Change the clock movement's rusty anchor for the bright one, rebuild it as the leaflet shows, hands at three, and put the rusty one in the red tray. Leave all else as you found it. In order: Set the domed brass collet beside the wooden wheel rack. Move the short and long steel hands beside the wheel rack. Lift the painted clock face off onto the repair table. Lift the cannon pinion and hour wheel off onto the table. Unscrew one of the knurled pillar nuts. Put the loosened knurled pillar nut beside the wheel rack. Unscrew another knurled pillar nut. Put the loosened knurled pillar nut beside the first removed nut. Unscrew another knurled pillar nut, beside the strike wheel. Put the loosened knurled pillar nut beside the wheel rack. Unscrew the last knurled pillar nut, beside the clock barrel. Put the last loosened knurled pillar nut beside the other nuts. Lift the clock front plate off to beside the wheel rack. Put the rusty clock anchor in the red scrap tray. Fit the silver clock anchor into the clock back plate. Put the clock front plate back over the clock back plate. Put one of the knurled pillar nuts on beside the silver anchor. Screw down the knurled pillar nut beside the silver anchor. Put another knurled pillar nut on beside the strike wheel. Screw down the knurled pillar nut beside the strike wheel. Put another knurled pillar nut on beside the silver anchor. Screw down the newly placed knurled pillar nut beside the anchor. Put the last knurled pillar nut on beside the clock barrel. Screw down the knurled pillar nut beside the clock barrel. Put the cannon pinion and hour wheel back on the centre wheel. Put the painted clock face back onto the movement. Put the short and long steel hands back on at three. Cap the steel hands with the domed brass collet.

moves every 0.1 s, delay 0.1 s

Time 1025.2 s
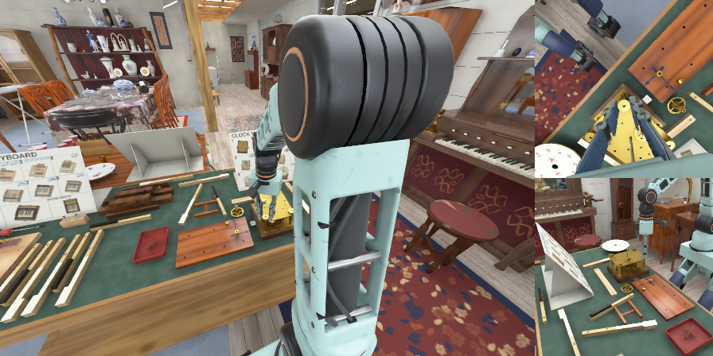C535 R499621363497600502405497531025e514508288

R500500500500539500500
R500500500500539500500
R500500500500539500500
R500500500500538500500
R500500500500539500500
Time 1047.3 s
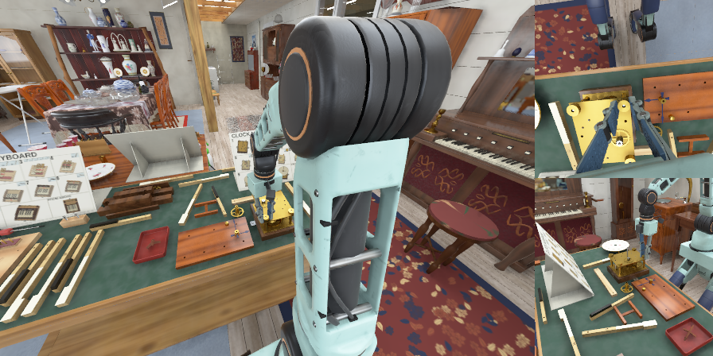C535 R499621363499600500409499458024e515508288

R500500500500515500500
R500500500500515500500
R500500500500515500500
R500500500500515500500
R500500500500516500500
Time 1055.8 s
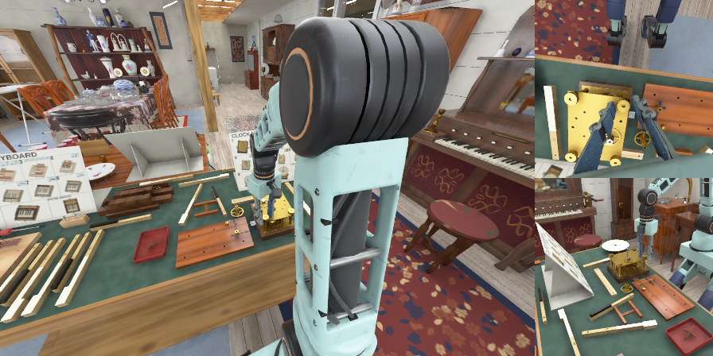C535 R498621363500600499424499436039e515508289

R500500500
hold
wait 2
R500500500500500500461
hold
hold
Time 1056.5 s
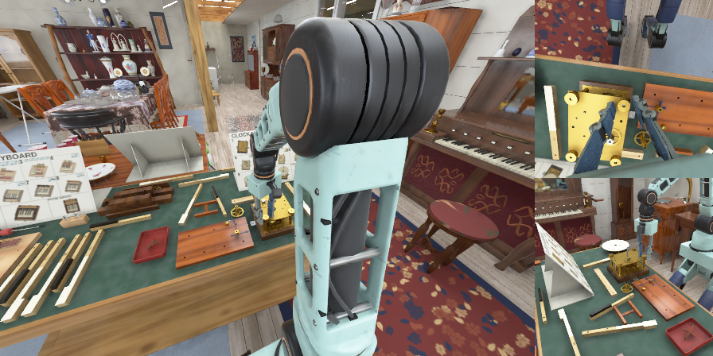C535 R498621363500600499424499435036e515508289

hold
hold
hold
hold
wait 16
R500500500500509500500
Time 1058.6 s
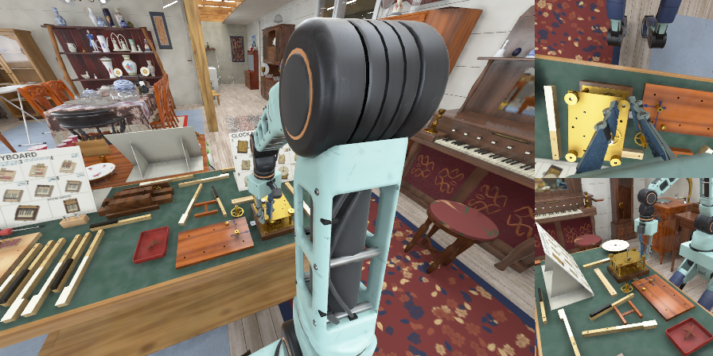C535 R498621363500600499424499435024e515508289

R500500500500525500500
R500500500501535500500
R500500500501539500500
R500500500501539500500
R500500500500540500500
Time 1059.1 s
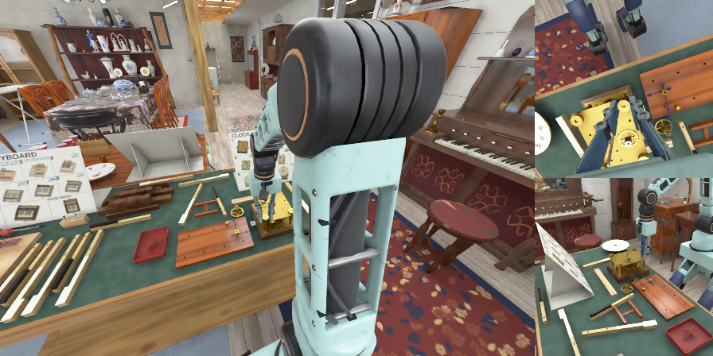C535 R499621363500600500403500477024e514508289

R500500500501540500500
R500500500501539500500
R500500500501539500500
R500500500500534500500
R500500500500523501500
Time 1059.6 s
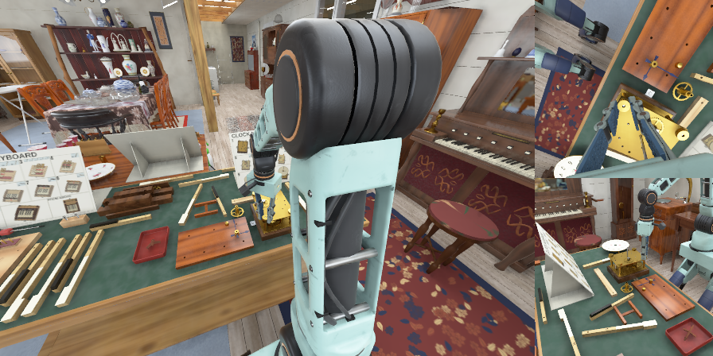C535 R499621362500600501416500555024e513508288

R500500500501516501500
R500500500501514500500
R500500500500513500500
R500499500500513500500
R500500500500499500500
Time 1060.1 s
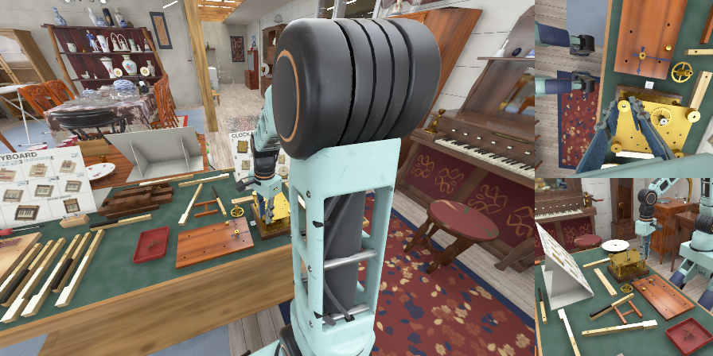C535 R499621362500600502433499575024e513508288

R500500500500494500500
hold
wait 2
R500500500500500500515
hold
hold
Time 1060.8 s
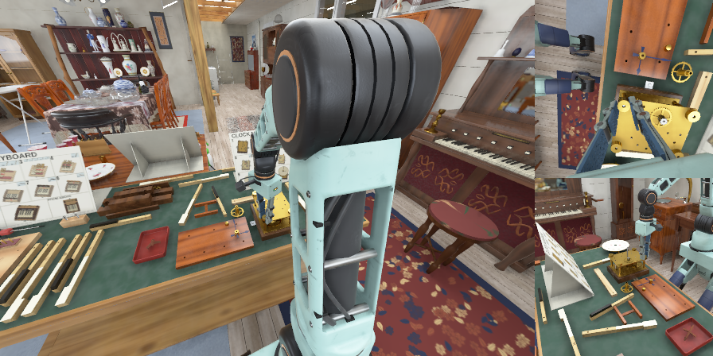C535 R499622362500600502433499575024e513508288

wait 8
R500500500
hold
R500499500
hold
hold
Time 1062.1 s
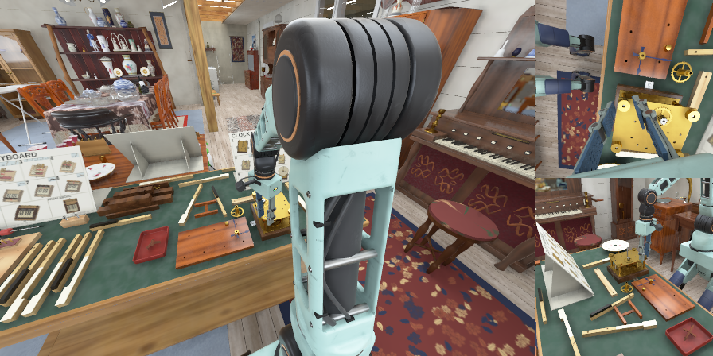C535 R499621362500600502433499575039e513508288

hold
R500500500500493500500
R500500500500481500500
R500500500500473500500
R500500500500470500500
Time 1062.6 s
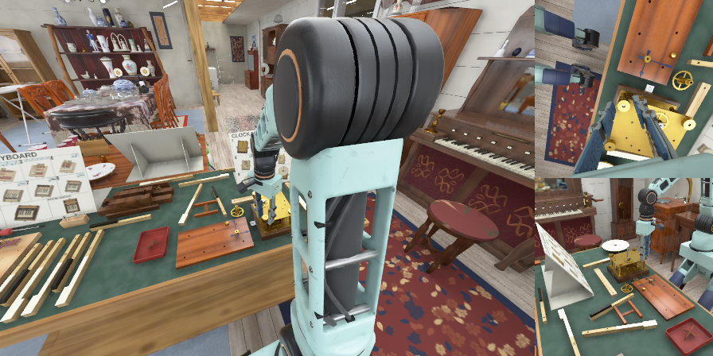C535 R499621362499600502421499561039e513508288

R500500500499469500500
R500500500499469500500
R500500501500470500500
R500500500500470500500
R500500500500470499500
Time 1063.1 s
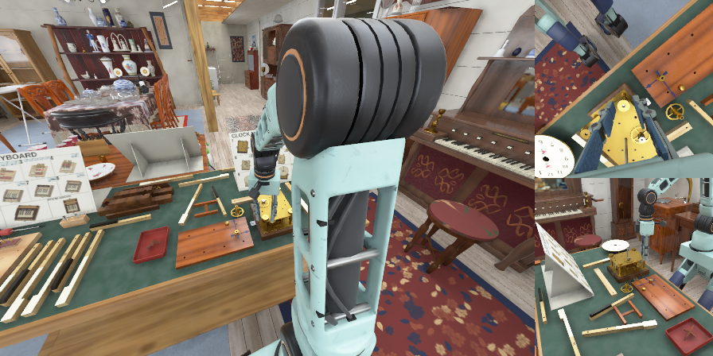C535 R499621363499600501400499507039e514508288

R500500500500477499500
R500500500500490500500
hold
R500500500500500500500
hold
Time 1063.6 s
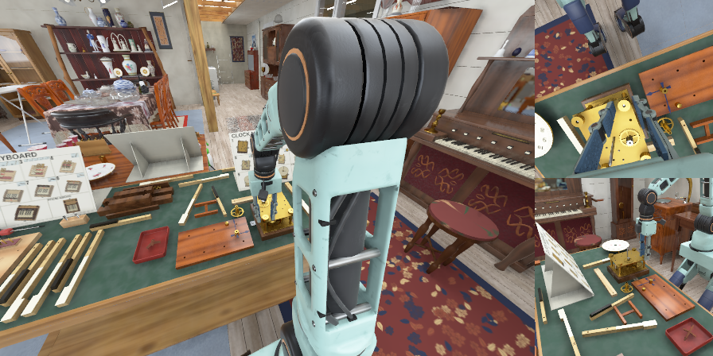C535 R499621363499600500402499480039e514508288

hold
hold
hold
R500500500500500500461
hold
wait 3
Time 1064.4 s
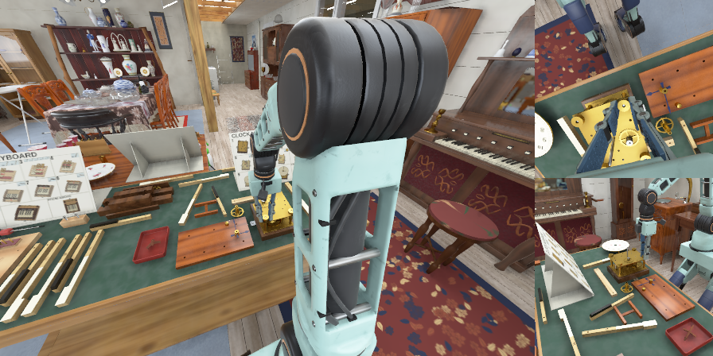C535 R499621363500600500402500480024e514508288

hold
hold
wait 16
R500500500500502500500
R500500500500507500500
R500500500500511500500
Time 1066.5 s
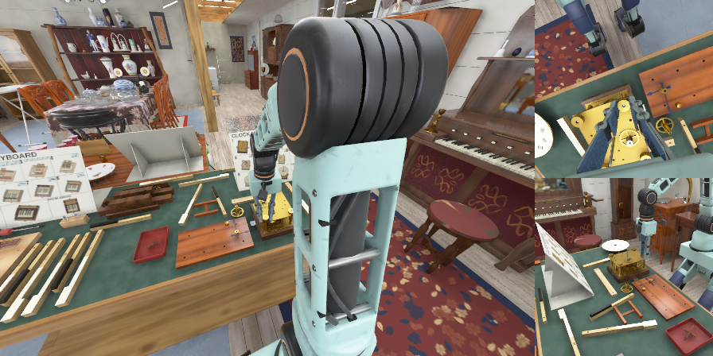C535 R499621363499600500402499480023e514508288

R500500500500510500500
R500500500500497500500
hold
hold
hold
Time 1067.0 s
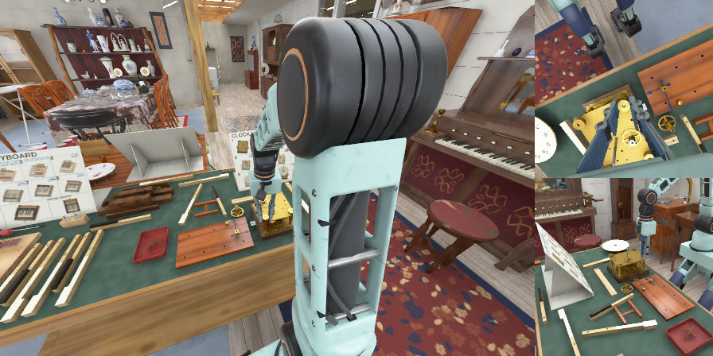C535 R499621363499600500401499486023e514508288

hold
R500500500500499500516
hold
hold
hold
hold
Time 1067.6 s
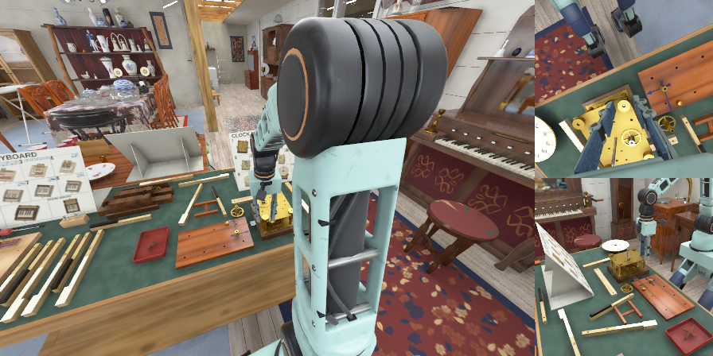C535 R499621363499600500401499485039e514508288

hold
hold
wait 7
R500495500500500500493
R501489500
R500482501500499500500
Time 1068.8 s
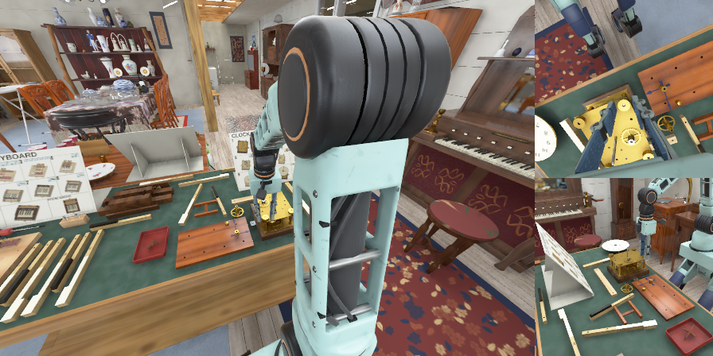C535 R499621363499600500401499485035e514508288

R498478502500498500500
R491476505500497500500
R484477510500497500500
R477485516500497500500
R471495520499497500500
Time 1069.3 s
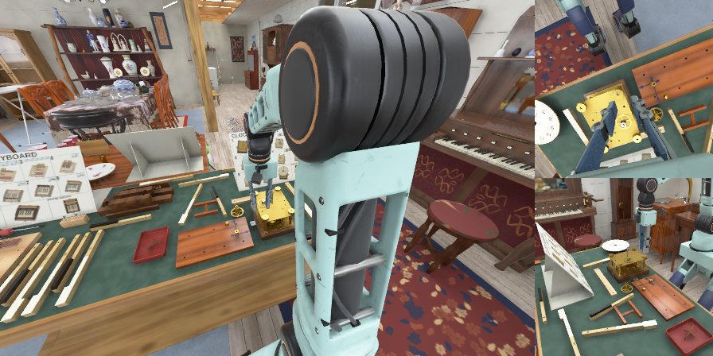C535 R494608367499600501402499480032e515507286

R469501522499496500500
R469503522500496501500
R469503524501496501500
R469505525501496501500
R473510527500497500500
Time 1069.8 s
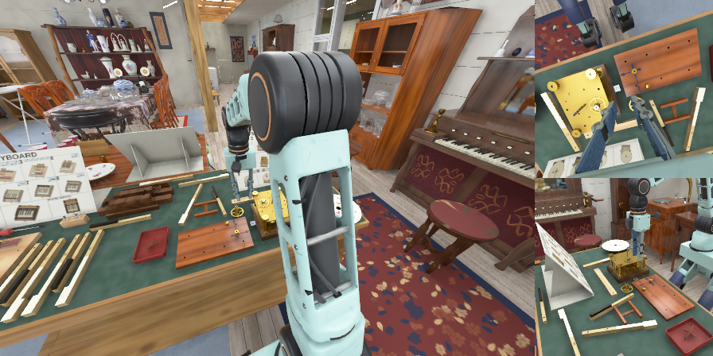C535 R479608378499600499403499474032e507512299

R478516529500497500500
R484524526501496501500
R488528521501496501500
R494529513501497501500
R497529506501497501500
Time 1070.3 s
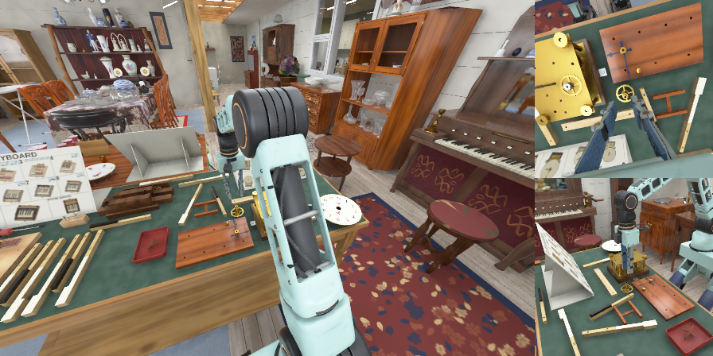C535 R467620392499600499406499467032e500522315

R500524501
R500518500
R500512500
R500507500
hold
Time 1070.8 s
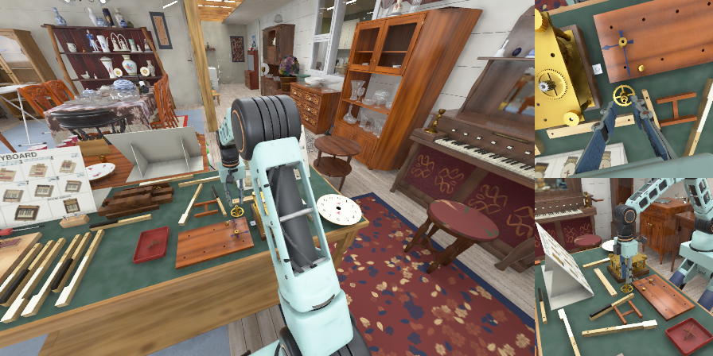C535 R467630393498600499406498465032e498525319

hold
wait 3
R499503499
R499506499
R499508500
R500508500
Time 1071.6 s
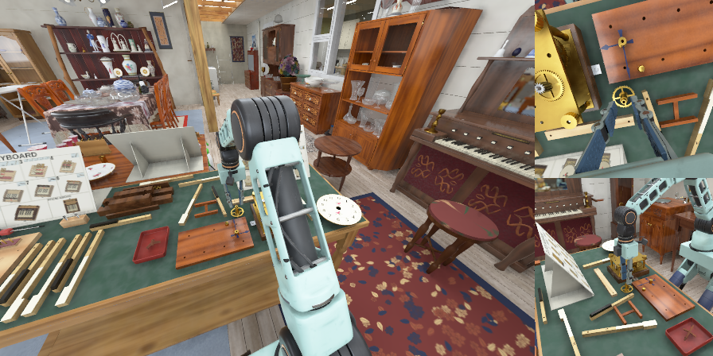C535 R466632393498600500406498465032e498526320

R500508500
R500508500
hold
hold
hold
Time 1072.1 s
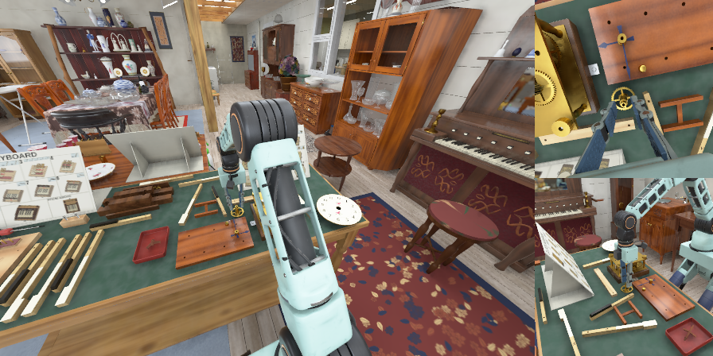C535 R466636393498600499406498465032e497527321

R500500500500500500468
hold
hold
hold
hold
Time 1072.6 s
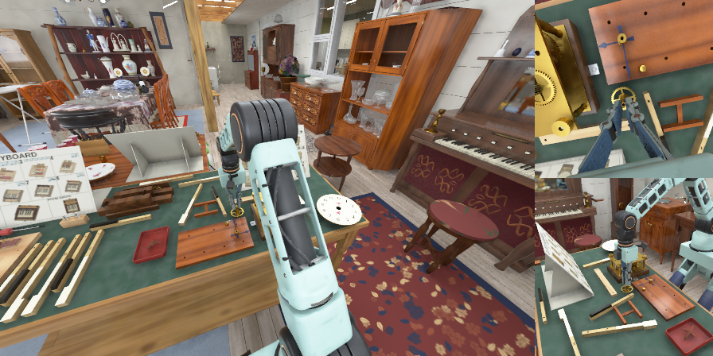C535 R466636393498600500406498465010e497527321

hold
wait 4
R500497500
R500494500
R500489499
R500485499
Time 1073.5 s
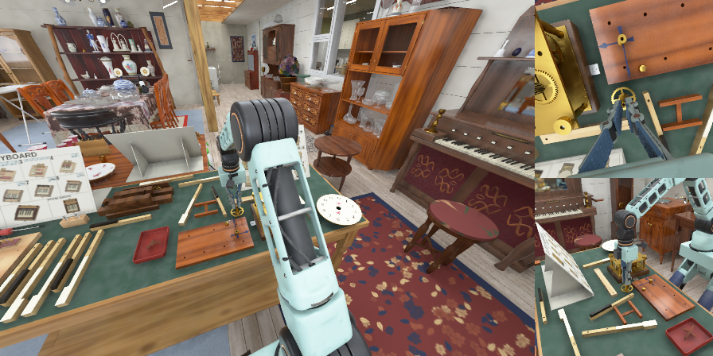C535 R466634393498600499406498465009e498527320

R500479499
R499474500
R499471500
R500469499
R500467500
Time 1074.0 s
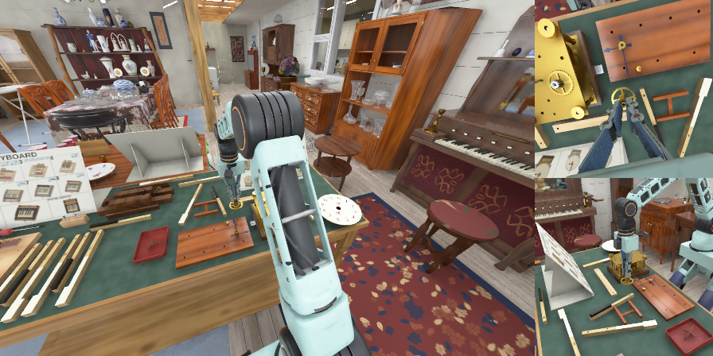C535 R466624393498600500406498465009e499523317

R501467501
R501466502
R501466502
R504466500
R508469498
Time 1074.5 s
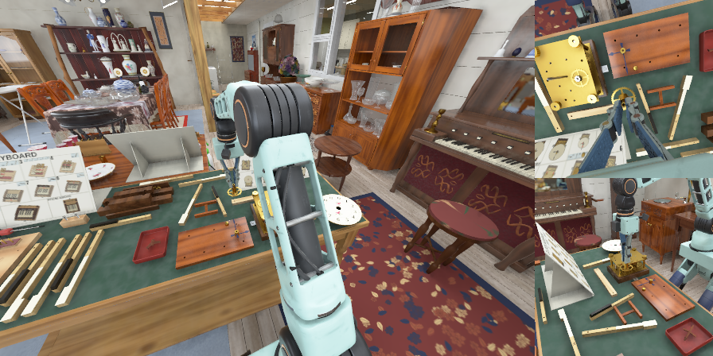C535 R467604393498600500406498465009e501521313

R515472497
R522477496
R528482495
R531488493
R532494492
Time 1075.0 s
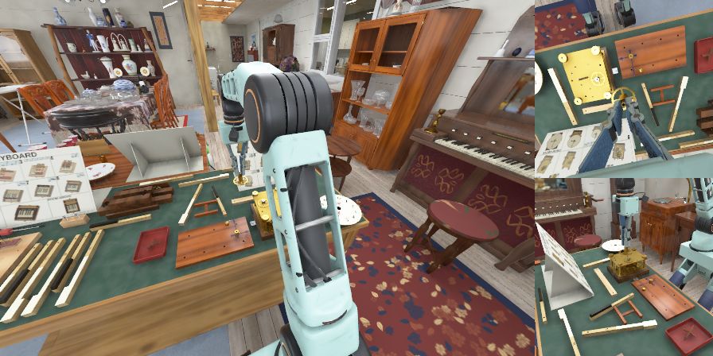C535 R476590391498600500406498465009e506516308

R531498493
R531499493
R532499493
R531500493500499499500
R529502494
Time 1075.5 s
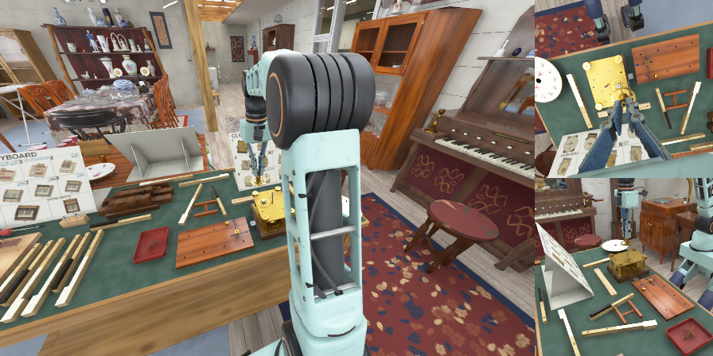C535 R492588387498600500406498465009e512512301

R525507495
R518510497
R510512499
R504512499
R500509499
